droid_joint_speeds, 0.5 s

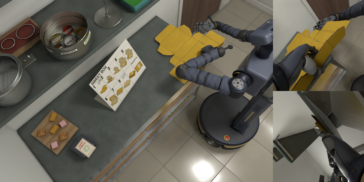R joints 31 26 -5 32 148 -104 61, 560 -326 863, 2 36 93, 44 83 -33, 28, tips 55 104 75, 26 140 101, 5 153 102, -18 145 97, -40 123 85. L joints 84 15 -100 127 39 -81 88, 373 -71 836, 3 -2 -100, -86 51 -4, 49, tips 15 -15 124, 21 -79 125, 4 -78 125, -13 -79 122, -28 -82 109. Torso joints 599. Base. Camera 43 1030 2392, 34 -31 -89, -79 -61 -9

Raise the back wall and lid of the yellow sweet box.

[-0.15, -0.20, 0.15, 0.32, -0.14, 0.25, 0.12, 0.71, 0.000, 0.000, 0.000, 0.000, 0.000, 0.000, 0.000, 0.000, 0.000, 0.000, 0.000, 0.000, 0.000, 0.000, 0.000, -0.01, 0.00, -0.01, -0.01, -0.01, 0.01, 0.00, 0.48, 0.000, 0.000, 0.000, -0.002, 0.001, 0.001, -0.002, -0.001, -0.001, 0.000, 0.000, 0.000, 0.000, 0.000, 0.000, -0.003, 0.000, 0.000, 0.000]
